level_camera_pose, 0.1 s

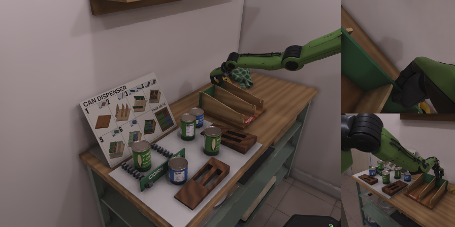R 260 634 1357, 18 95 24, -75 -3 67, 1, tips 14 38 124, 23 53 125, 5 53 124, -10 38 59. Base. Camera 1541, -1 52 86, 100 2 0
R565659589518595524425497567001t500500500i500500500m500500500r500500500 B500500500

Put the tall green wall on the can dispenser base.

R565659589518595524425497567000t500499500i500501500m500501500
